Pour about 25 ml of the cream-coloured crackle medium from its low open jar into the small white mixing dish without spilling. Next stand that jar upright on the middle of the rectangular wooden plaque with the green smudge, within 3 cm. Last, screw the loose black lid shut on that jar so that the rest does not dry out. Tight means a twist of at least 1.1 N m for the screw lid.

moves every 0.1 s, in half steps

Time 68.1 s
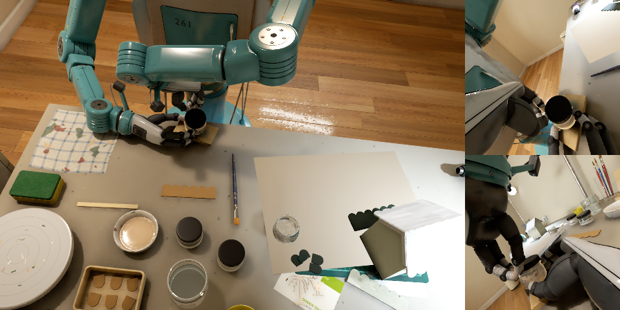C557 R482673385587521544547493412040t515521624i521578626m504575625e397669449 L483665391502600502418503443000t514454619i520431624m504447623e528605376

hold
Li501515496m500505498
Lt504488495i501515496m501506498
hold
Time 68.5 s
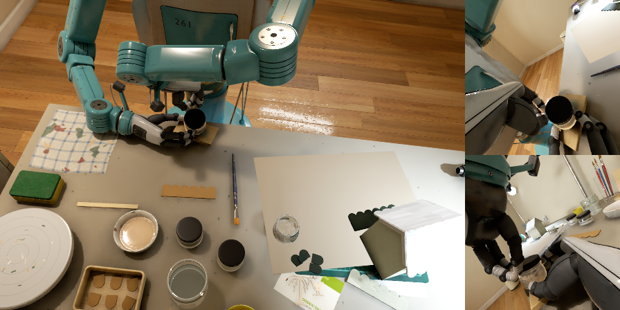C557 R482673385587521544547493412040t515521624i520578626m504575625e397669449 L483665391502600502418503443000t514452619i520434624m504448623e528605376

Lt504488495i500515496
Lt503489495m500507497
Li500511497
Ri501489499 Li500511497m500506498
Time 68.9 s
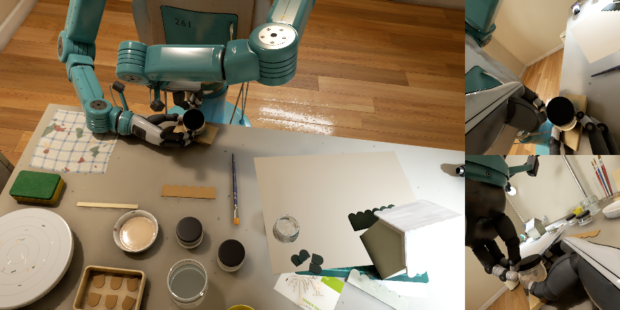C557 R482673385587521544546493412041t515521624i520579626m504575625e397669449 L483665391502600502418503443000t516446617i520439623m504451623e528605376

hold
Lt502493497i500512496
Li500513496m501505498
hold
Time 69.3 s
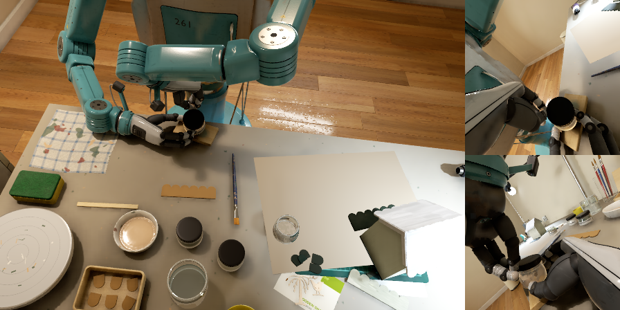C557 R482673385587521544546493412041t515521624i520579626m504575625e397669449 L483665391502600502418503443000t517445617i520439624m504453623e528605376

hold
Lt501493497
hold
Lm500505498
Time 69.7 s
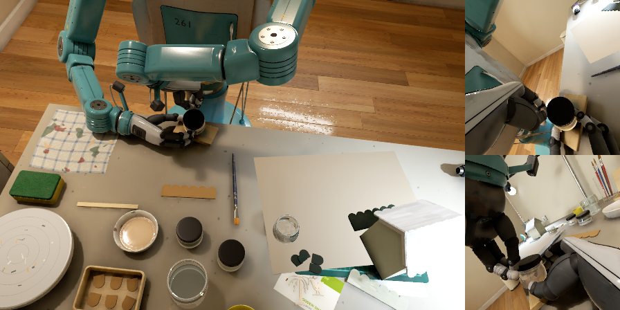C557 R482673385587521544546493412041t515521624i520579626m504575625e397669449 L483664391502600502418503443000t517444617i521439624m505453623e528605376

Li500514495
Lt501493496
Li499514495
hold
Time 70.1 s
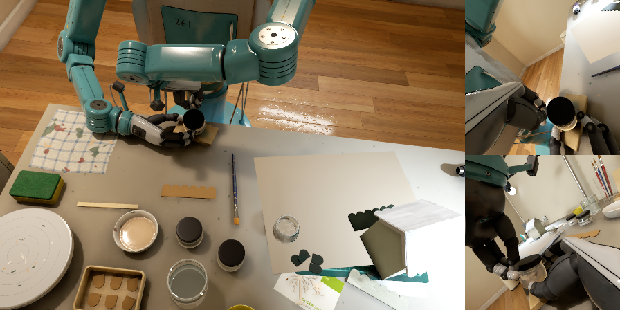C557 R482673385587521544546493412041t515521624i520579626m504575625e397669449 L483664391502600502418503442000t517444618i521439624m505453624e528605376

hold
hold
hold
hold
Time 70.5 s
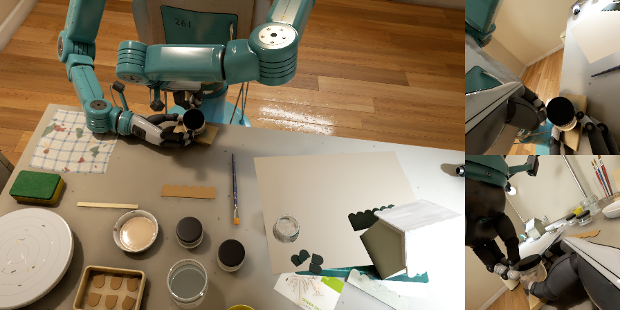C557 R482673385587521544546493412041t515521624i520579626m504575625e397669449 L483665391502600502418503443000t517444617i520439624m505453624e528605376

Rt499500500
hold
hold
hold
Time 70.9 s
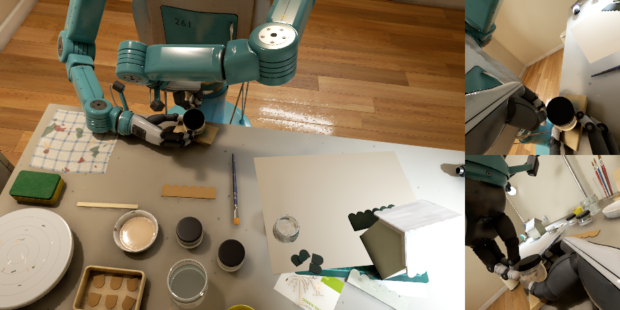C557 R482673385587521544546493412041t515521624i520579626m504575625e397669449 L483665391502600502418503443000t517444617i520438624m505453624e528605376

hold
hold
hold
L501506494
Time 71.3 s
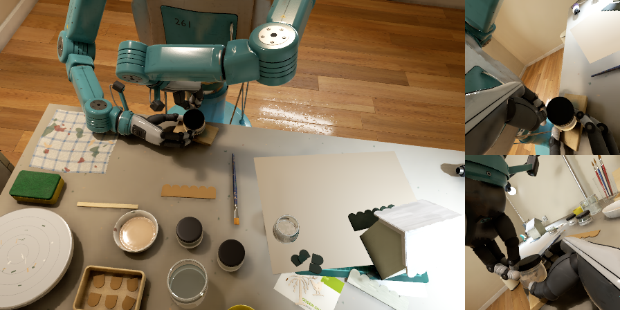C557 R482673385587521544546493412041t515521624i520579626m504575625e397669449 L483665391502600502418503443000t517444617i520438624m505453624e528605376

L501506498
L499506502
Rt501501500 L500506504
L498504508t498512507i501497501m499496502
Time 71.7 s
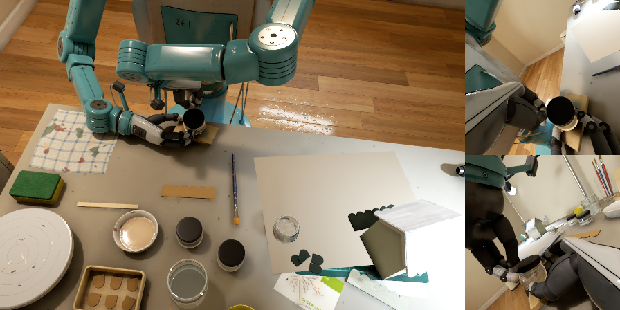C557 R482673385587521544547493412041t514521624i521578626m504575625e397669449 L483665393502600502418503443000t517444617i520439624m505453623e528605376

Ri500491499 L498502508t499509504i501503499m499499500e502514501
Ri500492499 L498500510t500499499i500508497m500503498e502520501
L498500510t501490493i499515494m500506496e502518501
Rt500504500i500491499m500497500 L498496508t501490494
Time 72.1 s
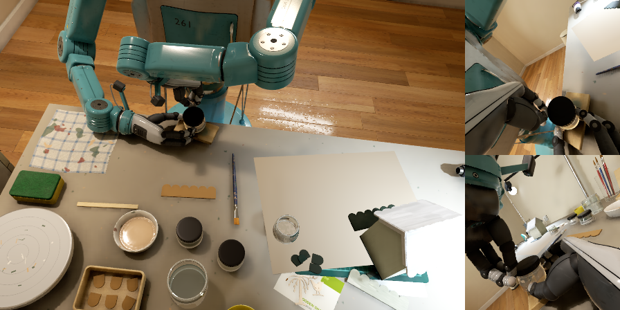C557 R482673386587521545547493412039t515519624i521574626m504573625e397669449 L483665395501600502418502443000t517446618i521439624m504454623e528608377

R500500500 L498492508
Rt500505499i500492499m500497500 Lt502494497i500512496m501503499
Rt501506499m500498500 Lt502491496i500514495m501503499
R500500500t501507499i500493499m500498500
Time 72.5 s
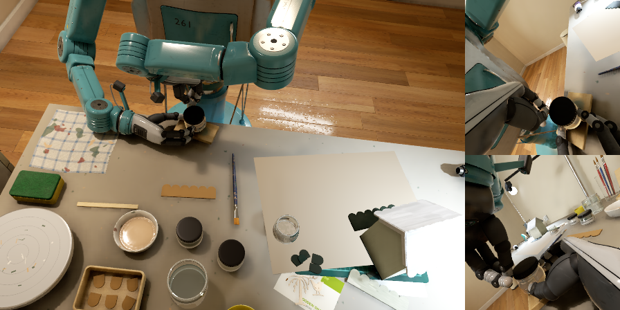C557 R482673386587521545547493412035t515520624i521571626m504570625e397669449 L483664396501600502418502443000t517446618i521439624m505455622e528608377

hold
Li499514495m500504498
Lt501490495
hold
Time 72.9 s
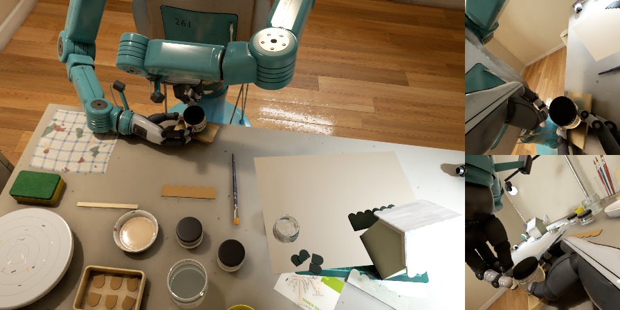C557 R482673386587521545547493412034t515521624i521570626m504569625e397669449 L483664396501600502418502443000t516445619i521439625m504456622e528608377

Li499515494
hold
hold
hold
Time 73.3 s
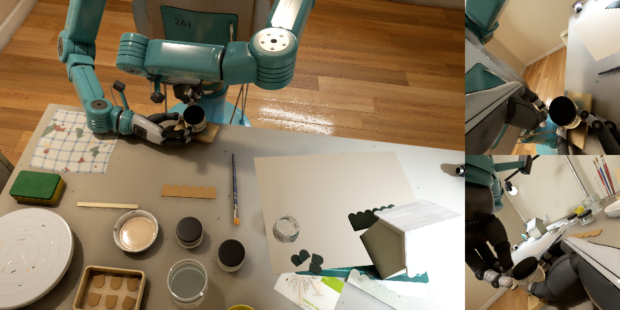C557 R482673386587521545547493412034t515521624i521570626m504569625e397669449 L483664396501600502418502443000t516445619i520439625m504456622e528608377

hold
hold
hold
hold
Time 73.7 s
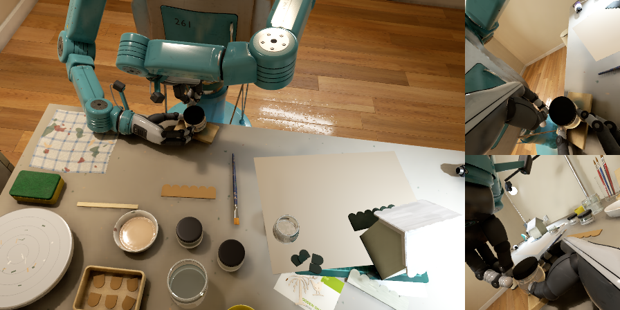C557 R482673386587521545547493412034t515521624i521570626m504569625e397669449 L483664396501600502418502443000t516445619i520439625m504456622e528608377

hold
hold
hold
hold
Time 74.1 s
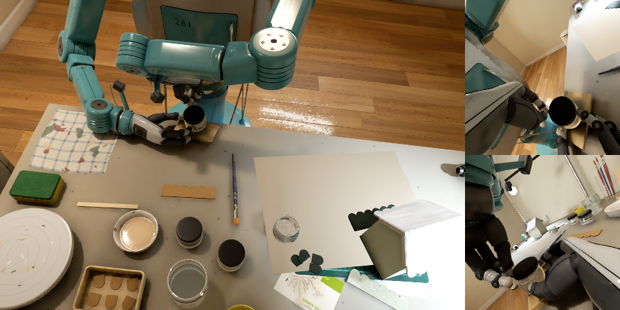C557 R482673386587521545547493412034t515521624i521570626m504569625e397669449 L483664396501600502418502443000t516445619i520439625m504456622e528608377

hold
hold
hold
hold
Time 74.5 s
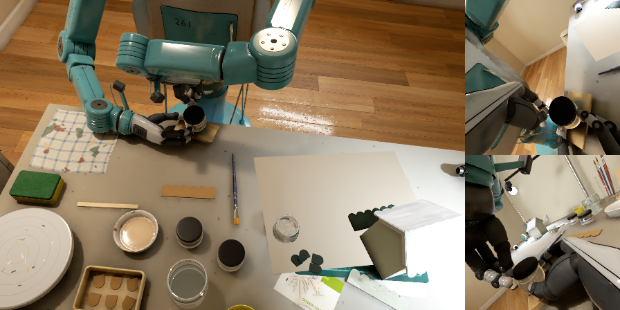C557 R482673386587521545547493412034t515521624i521570626m504569625e397669449 L483664396501600502418502443000t516445619i520439625m504456622e528608377

hold
hold
hold
hold
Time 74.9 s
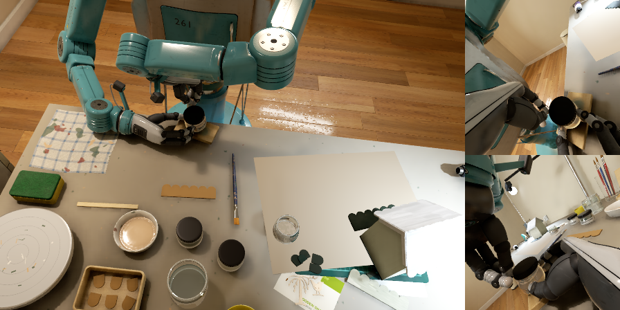C557 R482673386587521545547493412034t515521624i521570626m504569625e397669449 L483664396501600502418502443000t516445619i520439625m504456622e528608377

hold
hold
hold
hold
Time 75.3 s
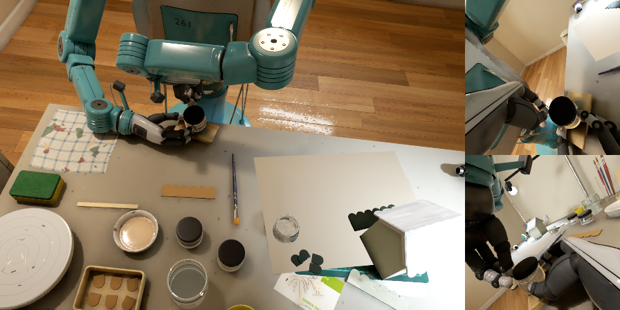C557 R482673386587521545547493412034t515521624i521570626m504569625e397669449 L483664396501600502418502443000t516445619i520439625m504456622e528608377

Rm500499500 L500498500
Rt500503500i500497500 L500488504t501496497i500510496m500498500
Rt500499500i500501500m500501500 L499480506500498500500t500519505i501493501m499482504
Ri500504500m500502500 L501484503500488500500t499540507i501478502m498461505
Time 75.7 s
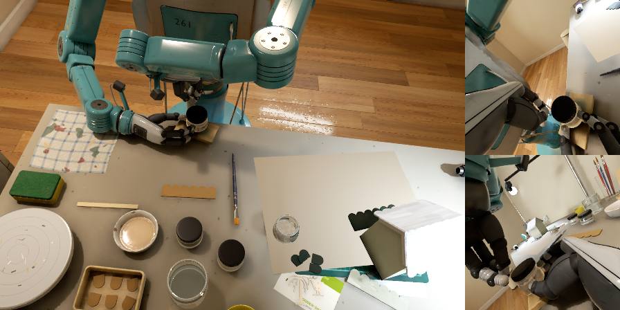C557 R482673386587521545547493412031t515522624i521568626m504568625e397669449 L483662397501600502418502442000t516447619i521438625m504452623e528606376

Rt500491500i500511500m500509500 L503492497500476500500t499543506i500472501m499461504
Rt500487500i500514499m500514500 L505496494500468500500t499535501m501477499
Rt500484500i500516499m500517500 L506496492500464500500i500490499m501487498
R500500500500502500500t500483500i500516500m500518500 L506496492500462500500e528482493
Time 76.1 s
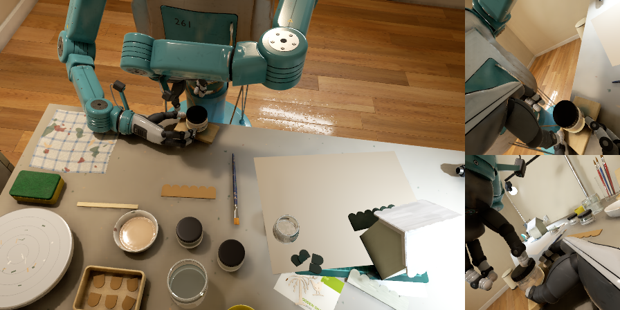C557 R482673386587521545547493412059t515509624i521584625m504582625e397669449 L484660395501600501432502426066t515493625i521411626m504414626e533606375

R502500501500504500500t500482500i500513501m500518500 L506496492500460500500e529474494
R504500502500506500500t500489500i500511500 L505496494497460501500
R505500503500508500500 L505498494497462501500
R505500503500508500500 L506498492500462500500
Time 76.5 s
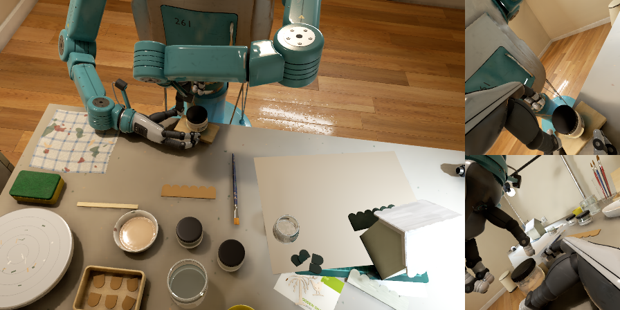C557 R483673386588521542544493410092t515493624i521599626m504600625e397670451 L485660394500600500456500410072t515496624i521410626m504409626e539603374

R504500502500508500500 L506496492500462500500
R505500503500510500500 L506496492500462500500
R506500501500510500500 L506496492499462502500e541512497
R505502503500510500500 L505498494499462502500
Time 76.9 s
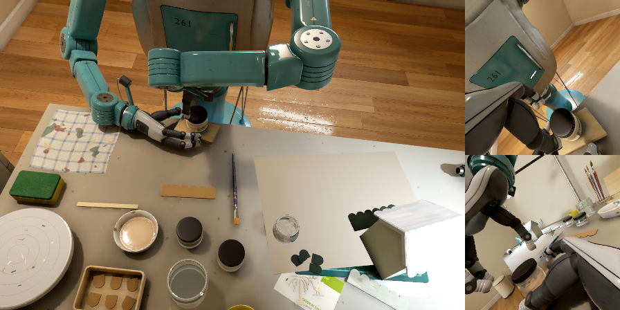C557 R484673386591521535538493408092t515493624i521600625m504600625e397670454 L486659392500600500483500401072t515496624i521410626m504409626e547604373

R505502503500508500500 L505502494500462500500
R505500503501508498500 L503502495500462500500
R505500503500510500500 L503502495500462500500
R506500501500510500500 L503502495500462500500
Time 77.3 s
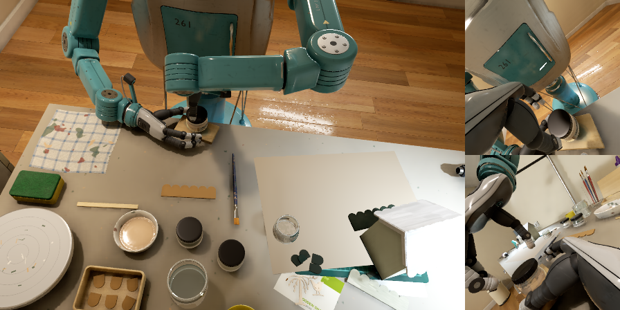C557 R485674386593521529532493405092t515493624i521600625m504600625e397671457 L487659391500600500511500401072t515496624i521410626m504409626e555604373

R506500501500510500500 L504502495500462500500
R505500503500508500500 L504504495502462501500
R505500503500508500500 L504504495502462501500
R504500502498508499500 L503502495500464500500
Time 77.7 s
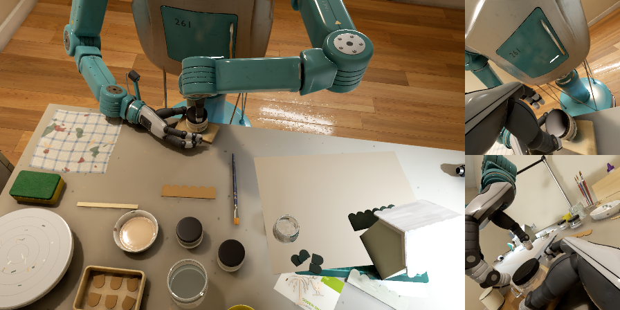C557 R486674386595521523525493404092t515493624i521600625m504600625e398671460 L488660390500600500538500408072t515496624i521410626m504409626e563605374

R504500502 L502502496500470500500
R502502501500504500500 L502502496500474500500
R503502499 L502502496500480500500
L501500498500488500500
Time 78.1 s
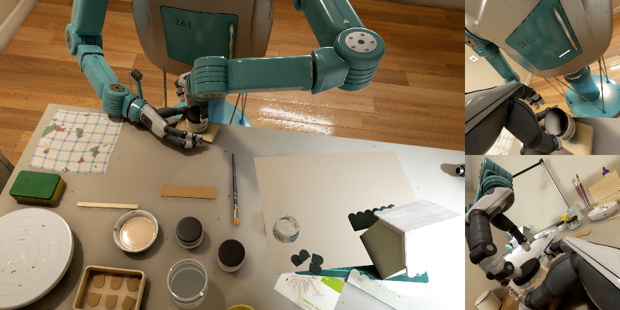C557 R487674386596521520522492403092t515493624i521600625m504600625e398671461 L488660389500600500555500417072t515496624i521410626m504409626e568604375

hold
R500500500
hold
hold
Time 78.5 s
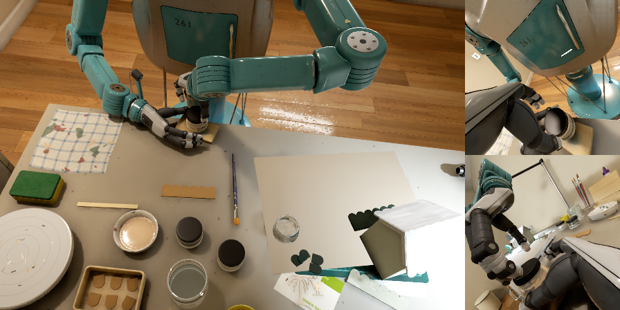C557 R487674386596521520522492403092t515493624i521600625m504600625e399671461 L488660389500600500557500418072t515496624i521410626m504409626e569604376

L504508502t500497500
L507518503t500493500i500503500m501502499
L505520503t500498500i500501500m501500500
L504518502t500501500i500501500m500502500
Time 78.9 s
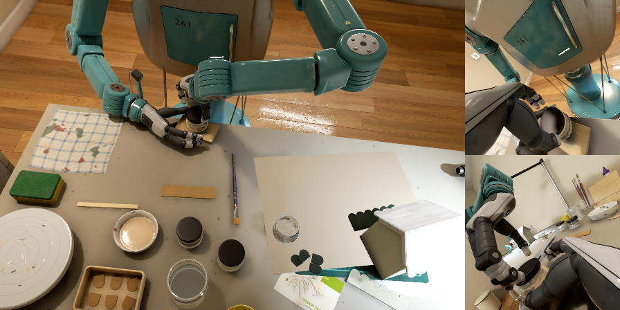C557 R487674386596521520522492403092t515493624i521600625m504600625e399671461 L489663390500600500557500418066t515492624i521412626m504411625e569605376

L502516501
L500512500
L500506500
hold
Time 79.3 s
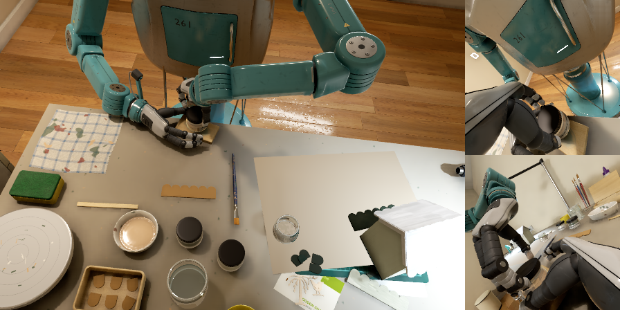C557 R487674386596521520522492403092t515493624i521600625m504600625e399671461 L490665390500600500557500418068t515494624i521412626m504412625e569607376

hold
hold
Lt500495500i500504500m500505500
hold
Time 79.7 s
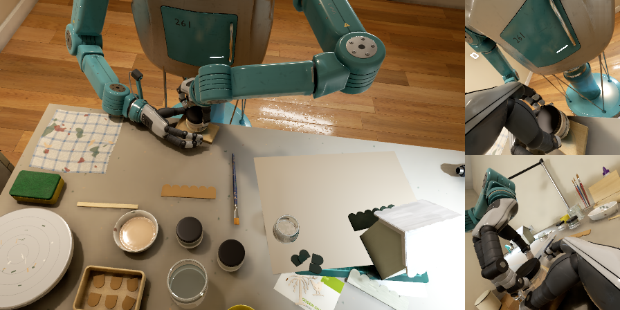C557 R487674386596521520522492403092t515493624i521600625m504600625e399671461 L490665390500600500557500418066t515493624i521412626m504413625e570607376

Lt500495500i500504500m500505500
Lt500495500i500505500m500505500
Lt500496500m500505500
Lt500496500i500505500m500505500
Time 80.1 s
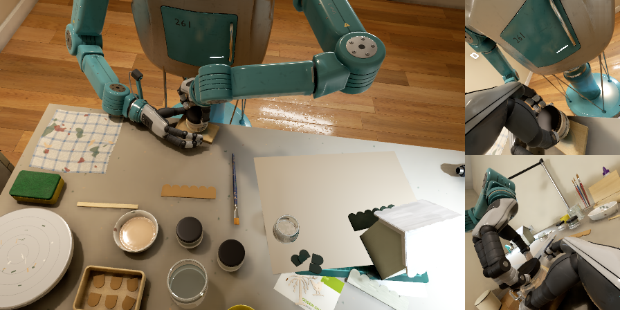C557 R487674386596521520522492403092t515493624i521600625m504600625e399671461 L490665390500600500557500418053t515487624i521419626m504420625e570607376

Lt500496500i500505500m500505500
Lt501500500i500501500m500501500
Lt501489499i500505499m500503499
Lt501478496i500512498m500506498
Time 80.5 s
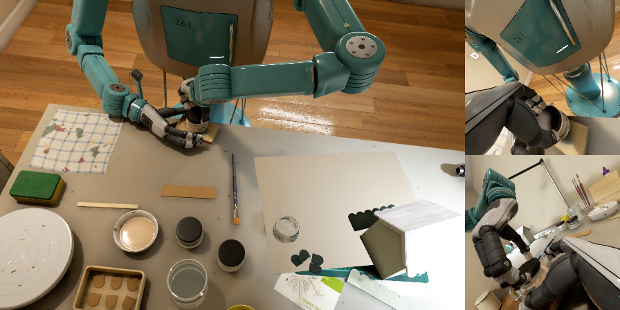C557 R487674386596521520522492403092t515493624i521600625m504600625e399671461 L490665390500600500557500418050t515487624i521421625m504422625e570607376

Lt502471494i500517497m500509498
Lt502473494i499517497
Lt502472494i499519497m501511498
hold
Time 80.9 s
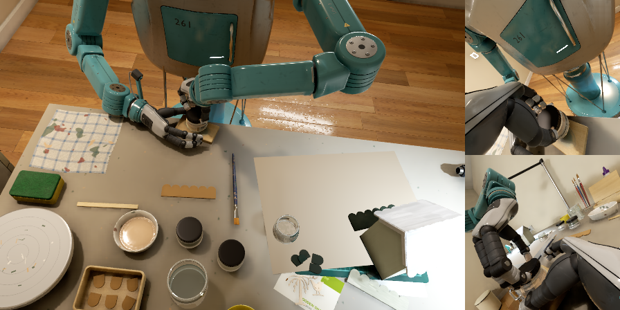C557 R487674386596521520522492403092t515493624i521600625m504600625e399671461 L490665390500600500557500418048t515484624i522421625m503422625e570607376

hold
hold
hold
hold
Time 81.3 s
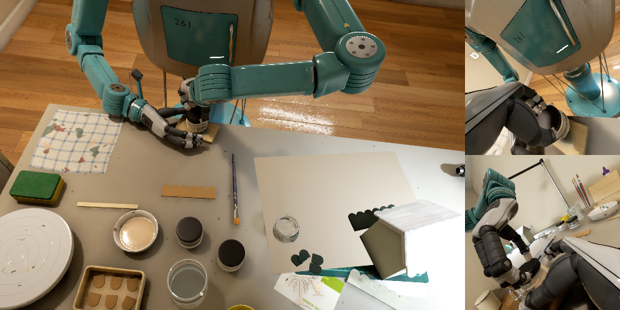C557 R487674386596521520522492403092t515493624i521600625m504600625e399671461 L490665390500600500557500418047t515485624i522422625m504423625e570607376

L500498500
L498494499
L498494495
L499498488
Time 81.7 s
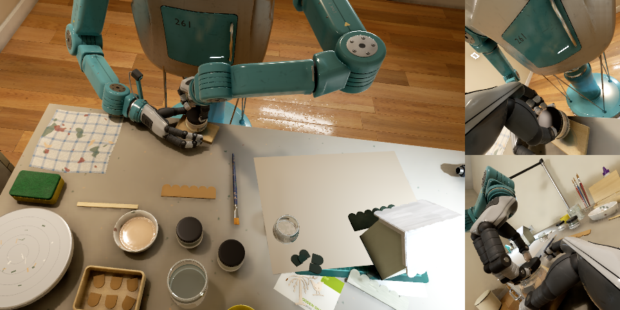C557 R487674387596521520522492403092t515493624i521600625m504600625e399671461 L489664389500600500557500418039t515480624i522425625m504426625e569606376

R500502500 L498504486t502473493i499518496m500510498
L496504485
L498506490
L501508494
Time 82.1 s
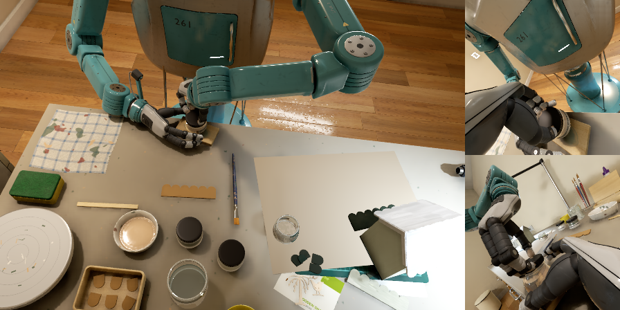C557 R487674387596521520522492403092t515493624i521600625m504600625e399671461 L489664387500600501557500418039t515480624i522426625m504427625e568606376

L502510496
hold
hold
hold
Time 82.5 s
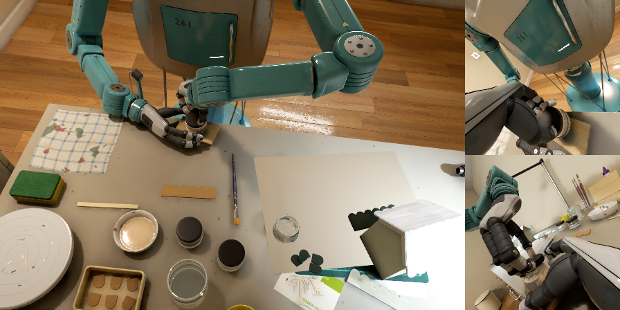C557 R487674387596521520522492403092t515493624i521600625m504600625e399671461 L489664387500600500557500418039t515480624i522426625m504427625e568606376

hold
L501506498t502475494i499516497m501508498
L501504498t501488498i499507499m500504499
L501502498t500501500i500499500m499500500
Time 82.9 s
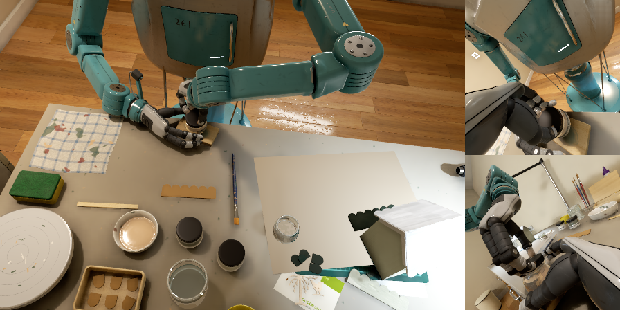C557 R487674387596521520522492403092t515493624i521600625m504600625e399671461 L489664387500600500557500418039t515481624i522426625m504427625e568606376

L503500499m500499500
Lt500502500i500498500m500498500
Lt500502500i500498500m500497500
Lt500504500i500496500m500496500
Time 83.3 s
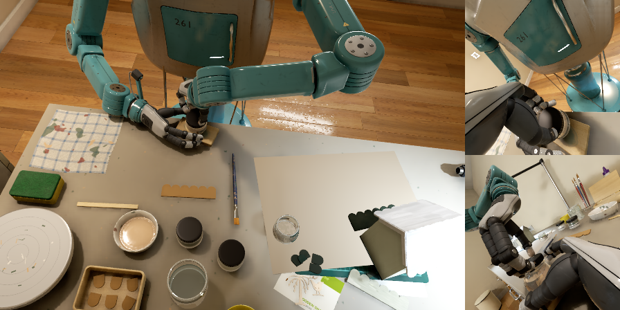C557 R487674387596521520522492403092t515493624i521600625m504600625e399671461 L489664387500600500557500418043t515482624i522424625m503425625e569606376

Lt500511500i500491500m500491500
Lt500517499i500487500m501487500
Li499491500
Lt500505500
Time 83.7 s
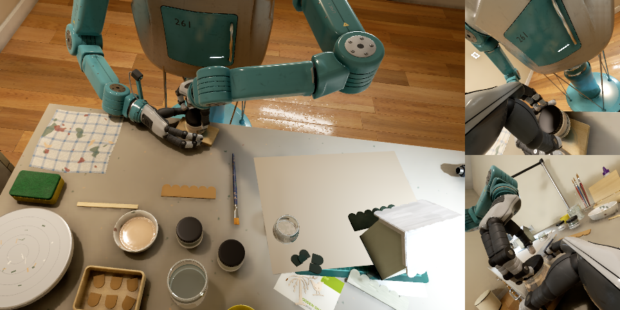C557 R487674387596521520522492403092t515493624i521600625m504600625e399671461 L489664387500600500557500418070t515497624i522412625m504412625e569606376

Lt500499500
hold
Lt500498500
hold
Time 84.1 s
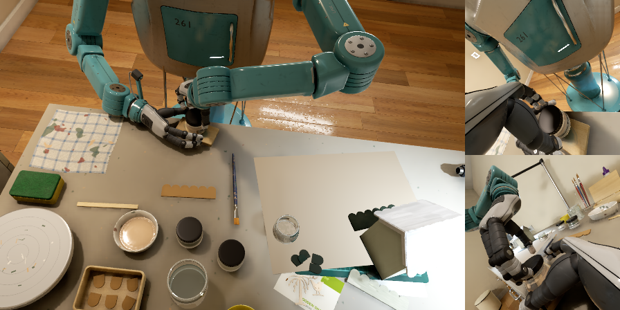C557 R487674387596521520522492403092t515493624i521600625m504600625e399671461 L489664387500600500557500418071t515496624i521411625m504411625e569606376

hold
hold
hold
hold
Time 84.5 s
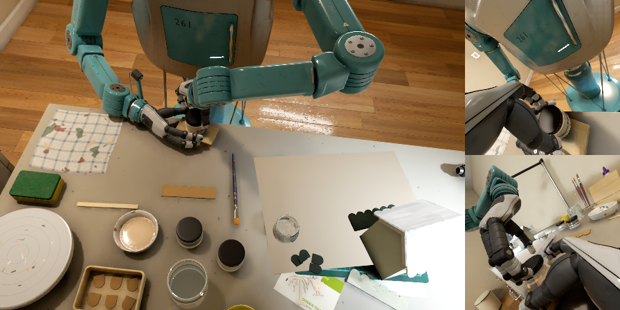C557 R487674387596521520522492403092t515493624i521600625m504600625e399671461 L489664387500600500557500418070t515496624i521411625m504411625e569606376

Rt500505500i500495500m500495500 L500500504499516502500t500497500i500501500m500501500
R499500502t500510500m500490500 L503502508500536500500t500492500i500504500m500502500
Rt500509500i500495500m500495500 L501502507500566500500t500497500i500501500m500501500
Rt500503500i500495500m500495500 L501500503500592500500t500501500m500501500
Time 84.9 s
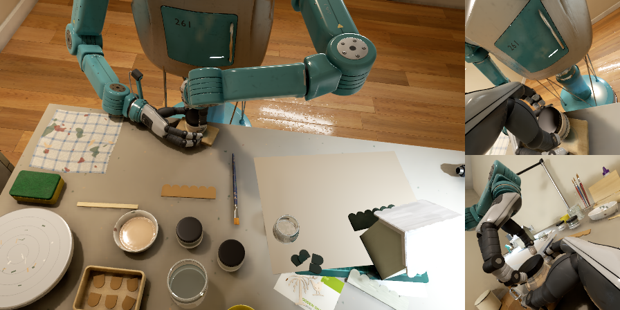C557 R487674387596521520522492403077t515502625i521595625m504593625e398671462 L489664388500600500534500406063t515491624i521413625m504412625e563607374

Ri500498500m500499500 L500500500500604500500i500499500
Rt500505500i500497500m500497500 L500500500500606500500
Rt500501500 L500500500498608499500
Rt500502500i500497500 L500500500498602499500
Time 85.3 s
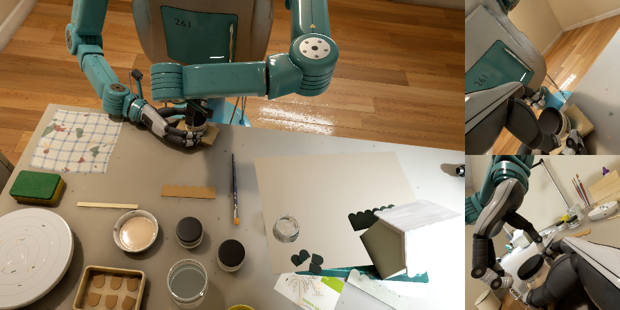C557 R487674387596521520522492403071t515504625i521591625m504590625e398671462 L489664388499600501459500409066t515494624i521413625m504412625e545607373

Rt500509500i500492500m500496500 L498506499499564497500
Rt500501500i500499500m500499500 L500510500499524497500
Rt500498500i500502500m500501500 L500512500
L499508502
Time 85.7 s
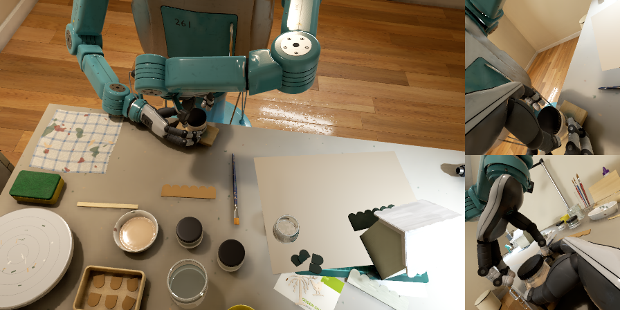C557 R487674387596521520522492403067t515507625i521588626m504589625e398671462 L489666388500600500435501424066t515494624i521413625m504412625e538607374

hold
L500502500
hold
hold
